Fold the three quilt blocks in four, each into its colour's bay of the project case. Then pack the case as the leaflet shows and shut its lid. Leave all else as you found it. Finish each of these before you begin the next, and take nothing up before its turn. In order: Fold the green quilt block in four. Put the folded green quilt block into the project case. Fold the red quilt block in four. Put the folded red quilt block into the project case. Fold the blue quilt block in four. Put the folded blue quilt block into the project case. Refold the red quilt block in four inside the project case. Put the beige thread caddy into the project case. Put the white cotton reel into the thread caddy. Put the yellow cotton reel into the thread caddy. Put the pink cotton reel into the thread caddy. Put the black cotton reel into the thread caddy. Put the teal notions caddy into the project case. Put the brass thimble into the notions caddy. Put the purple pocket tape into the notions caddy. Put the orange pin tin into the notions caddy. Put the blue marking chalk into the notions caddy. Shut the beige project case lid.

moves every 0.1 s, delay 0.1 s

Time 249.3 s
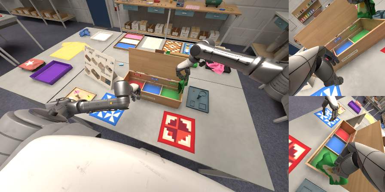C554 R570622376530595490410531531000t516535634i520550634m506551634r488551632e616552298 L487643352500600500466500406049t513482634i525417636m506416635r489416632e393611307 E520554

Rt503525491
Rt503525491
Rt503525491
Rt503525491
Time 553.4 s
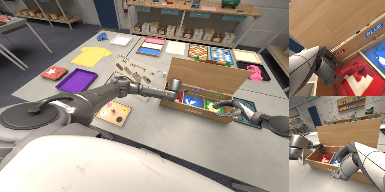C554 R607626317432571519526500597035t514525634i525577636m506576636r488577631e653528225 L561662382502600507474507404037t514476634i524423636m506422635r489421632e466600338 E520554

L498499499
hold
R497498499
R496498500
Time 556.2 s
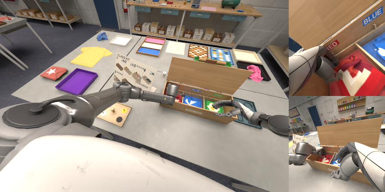C554 R607626317432571518526500597035t514525634i525577636m506576636r488577631e653528226 L561675382502600507474507404022t515469634i524432635m506429635r489430632e468606334 E520554

Lt501496500i500505500m500505500r500506500
Lt501496500i500506500m500505500r500506500
Lt501496500i500506500m500505500r500506500
Lt501496500i500506500m500505500r500506499
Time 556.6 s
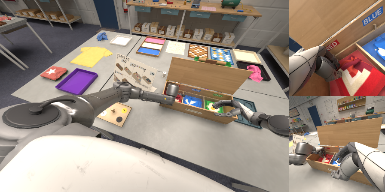C554 R607626317432571518526500597035t514525634i525577636m506576636r488577631e653528226 L561675382502600507474507404011t516464634i525439636m506436636r489437632e468606334 E520554

Lt501495500i500506500m500505500r500506499
Li500507499m500506500r500506500
Lt501495500i500507498m500506500
Lt501495500m500506500r500505500
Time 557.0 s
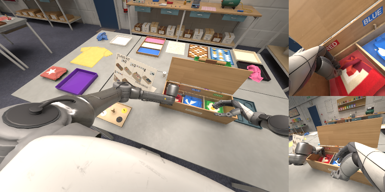C554 R607626317432571518526500597035t514525634i525577636m506576636r488577631e653528226 L561675382502600507474507404000t517460635i525445636m506442636r489445632e468606334 E520554

Lt501493500m500507499
Lt501490497i498506498m500504498
Lt502480493i497511496m499508496
Lt504471488i495516493m499510494
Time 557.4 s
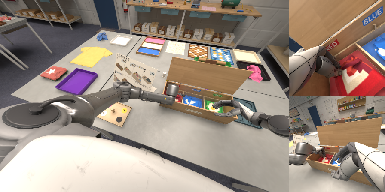C554 R607626317432571518526500597035t514525634i525577636m506576636r488577631e653528226 L561675382502600507474507404000t517460636i526446636m507444637r489449631e468606334 E520554

Lt503472488
Lt503472489
Lt503473489i498517493
Lt503473489
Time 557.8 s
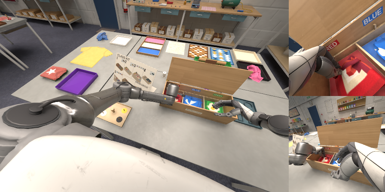C554 R607626317432571518526500597035t514525634i525577636m506576636r488577631e653528226 L561675382502600507474507404000t517458635i522445636m507446636r489449631e468606334 E520554

Lt503473489
Lt503473489
Lt503473489i495515494
L497499500t503473489
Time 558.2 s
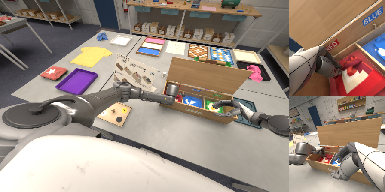C554 R607626317432571518526500597035t514525634i525577636m506576636r488577631e653528226 L561675382502600507474507404000t517459635i527447635m507445636r489449631e468606334 E520554

Lt503473489
Lt503473489i493512495
Lt503473489
Lt503473489
Lt503473489
L499495499t503473489
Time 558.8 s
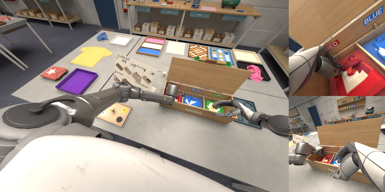C554 R607626317432571518526500597035t514525634i525577636m506576636r488577631e653528226 L561675382502600507474507404000t517458635i529448635m507445636r489449631e467606334 E520554

L499489498499500500500t503473489e501493505
L499484497t503473489e499491507
L500480496499501500500t503473489
L501479495498501501500t503473489
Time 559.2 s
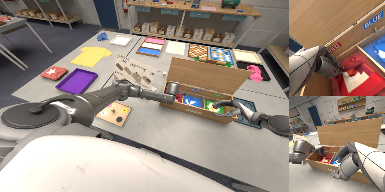C554 R607626317432571518526500597035t514525634i525577636m506576636r488577631e653528226 L561670381502600506474507404000t517458635i529448635m507445636r489449631e466604336 E520554

L501478496498501501500t503473489
L500481496t503473489
L500486497499500500500t503473489
L500492498t503473489
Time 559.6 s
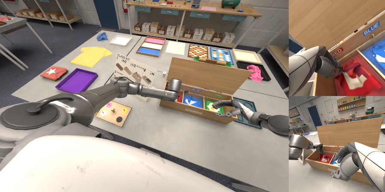C554 R607626317432571518526500597035t514525634i525577636m506576636r488577631e653528226 L561662380501600504472504404000t517458635i529448635m507445636r489449631e465601338 E520554

L499496499t503473489
Lt503473489
Lt503473489
Lt503473489
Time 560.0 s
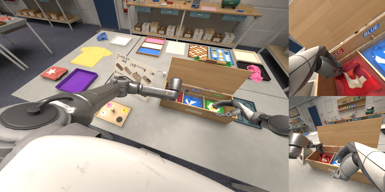C554 R607626317432571518526500597035t514525634i525577636m506576636r488577631e653528226 L561661380501600504473504404000t517458635i529448635m507445636r489449631e465600339 E520554

Lt503473489
Lt503473489
L498491499499501499500t503473489
L497482498498502497500t503473489e491492507
L495473497497502494500t503473489e485489510
L494467497496503493500t503473489
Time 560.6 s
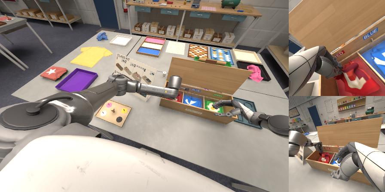C554 R607626317432571518526500597035t514525634i525577636m506576636r488577631e653528226 L561656379504600502471503404000t517458635i529448635m507445636r489449631e463599340 E520554

L493463497496503493500t503473489
L493464496495503493500t503473489
L492465496495503492500t503473489
L491466496496503491500t503473489e477489507
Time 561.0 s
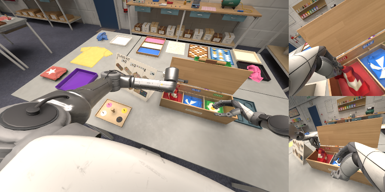C554 R607626317432571518526500597035t514525634i525577636m506576636r488577631e654528226 L559641377515599495467500406000t517458635i529448635m507445636r489449631e455595344 E520554

L486467498496503490500t503473489
L481468500495503490500t503473489
L477469501495503490500t503473489
L475470501496503490500t503473489
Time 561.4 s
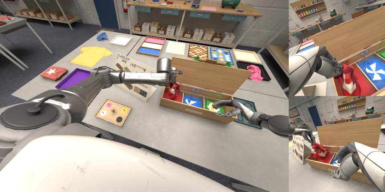C554 R607626317432571518526500597035t514525634i525577636m506576636r488577631e653528226 L554627376529595488463500407000t517458635i529448635m507445636r489449631e443591346 E520554

L474470502496503490500t503473489
L474470502495503490500t503473489
L476471501495503491500t503473489e467485499
L476472499496503492500t503473489
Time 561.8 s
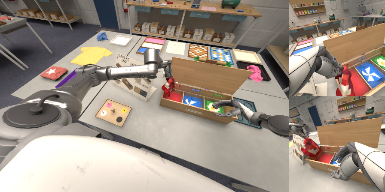C554 R607626317432571518526500597035t514525634i525577636m506576636r488577631e654528226 L544614377542589481459500409000t517458635i529449635m507445636r489449631e428588345 E520554

L476473499496503492500t503473489
L475473499495503492500t503473489
L474473498495503492500t503473489
L473474498495503492500t503473489
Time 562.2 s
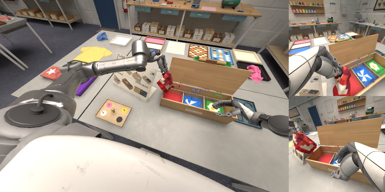C554 R607626317432571518526500597035t514525634i525577636m506576636r488577631e654528226 L535602376551582474455500411000t517458635i529449635m507445636r489449631e414581343 E520554

L473475498496503492500t503473489
L473475497496503492500t503473489
L475479497496502493500t503473489
L480484498497502494500t503473489
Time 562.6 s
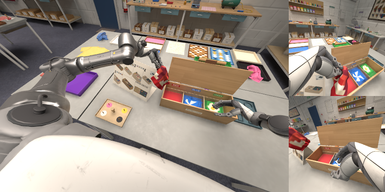C554 R607626317432571518526500597035t514525634i525577636m506576636r488577631e654528226 L524592375559574468452500412000t517458635i529449635m507445636r489449631e401575339 E520554

L489491499t503473489
L496496499t503473489
L499499499499500500500t503473489
Lt503473489
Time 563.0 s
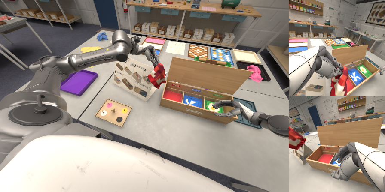C554 R607626317432571518526500597035t514525634i525577636m506576636r488577631e654528226 L520588375561571465451500413000t517458635i529449635m507445636r489449631e395571337 E520554

Lt503473489
Lt503473489
Lt503473489
Lt503473489
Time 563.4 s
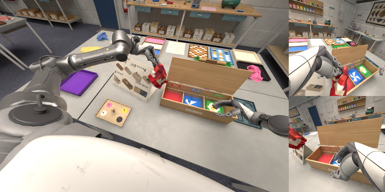C554 R607626317432571518526500597035t514525634i525577636m506576636r488577631e654528226 L520588375561571465451500413000t517458635i529449635m507445636r489449631e395571336 E520554

Lt503473489
Lt503473489 B498500500
Lt503473489 B490500500
L499499498t503473489 B475500500
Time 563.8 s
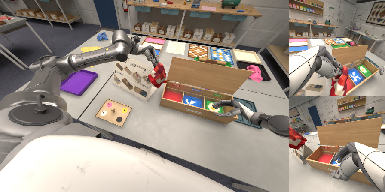C554 R607626316432571518526500597035t514525634i525577636m506576636r488577631e654528225 L520589375561571465451499413000t517458635i529449635m507445636r489449631e395571336 E520554

R498497496500500500500 Lt503473489 B461500500
Lt503473489 B450500500
Lt503473489 B443500500
Lt503473489 B442500500
